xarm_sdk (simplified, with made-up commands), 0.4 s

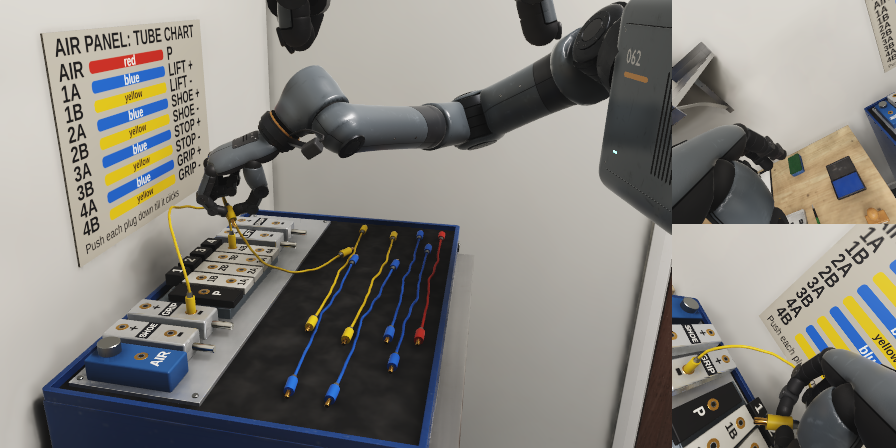R 635 -222 140, 18 -15 -97, 97 16 16, 1, tips 17 32 108, 25 54 109, 6 45 64, -13 42 57. L 422 331 441, 0 0 -100, -100 0 0, 96, tips 17 13 122, 29 -106 123, 6 -107 125, -18 -107 121. Base. Camera 460 652 453, 1 -94 -35, -100 -1 0
right.set_servo_cartesian([635.0, -222.5, 140.4, 170.6, 9.9, 97.7])
right.set_gripper_position(9)
right.move_thumb(16.9, 32.1, 107.5)
right.move_index(24.6, 54.3, 108.8)
right.move_middle(5.6, 44.9, 64.1)
right.move_ring(-13.5, 42.2, 57.1)
left.set_servo_cartesian([421.5, 331.5, 441.0, -179.9, -0.1, -90.0])
left.set_gripper_position(850)
left.move_thumb(16.9, 12.6, 122.0)
left.move_index(29.1, -106.0, 123.5)
left.move_middle(5.6, -106.9, 124.6)
left.move_ring(-18.0, -107.0, 121.0)
base.move(0.0, 0.0, 0.0)

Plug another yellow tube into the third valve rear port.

right.set_servo_cartesian([657.4, -289.6, 128.6, 162.8, 30.5, 104.5])
right.set_gripper_position(0)
right.move_thumb(19.2, 40.1, 104.5)
right.move_index(24.6, 46.6, 104.7)
right.move_ring(-13.5, 43.2, 56.2)
left.set_servo_cartesian([421.4, 331.4, 441.2, -179.9, -0.1, -90.0])
